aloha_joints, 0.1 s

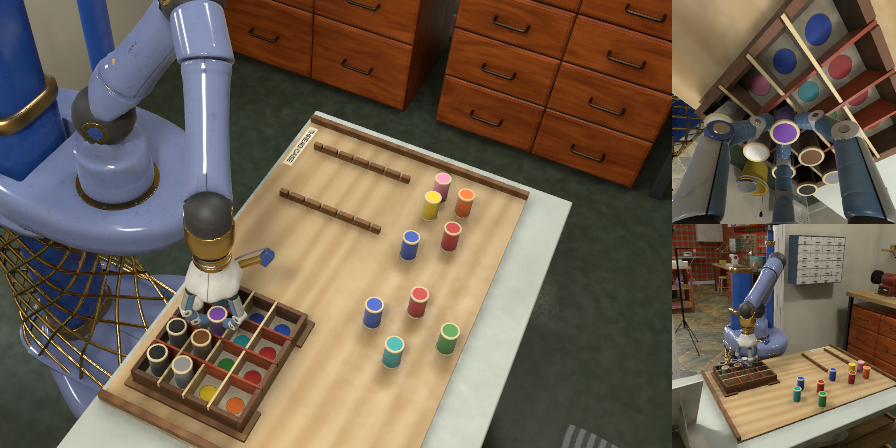R joints -20 31 -60 119 35 50 10, 398 -186 69, 0 0 -100, 34 -94 0, 27, tips 0 -21 146, 20 11 146, -19 10 146. Torso joints 466. Base. Camera 849 -806 1172, -25 61 -75, 90 43 6
[-0.355, 0.539, -1.043, 2.082, 0.613, 0.867, 0.182, 0.19, 0.000, -0.021, 0.146, 0.020, 0.011, 0.146, -0.019, 0.010, 0.146, 0.466, 0.000, 0.000, 0.000]

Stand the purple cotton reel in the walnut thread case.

[-0.348, 0.544, -1.034, 2.085, 0.622, 0.857, 0.177, 0.10, 0.000, -0.022, 0.146, 0.021, 0.011, 0.146, -0.020, 0.010, 0.146, 0.466, 0.000, 0.000, 0.000]
